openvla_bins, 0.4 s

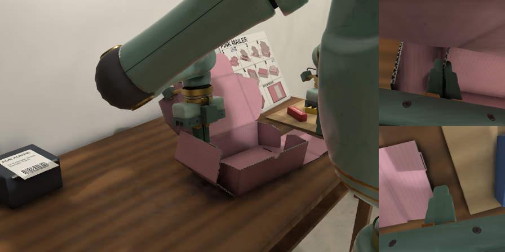R 363 10 1099, 1 92 38, 80 -23 56, 0. L 30 60 900, 9 96 26, 80 -23 56, 2. Base. Camera 463, 0 -92 -38

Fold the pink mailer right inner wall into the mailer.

128 128 128 128 128 128 0 132 133 126 146 123 140 0 128 128 128
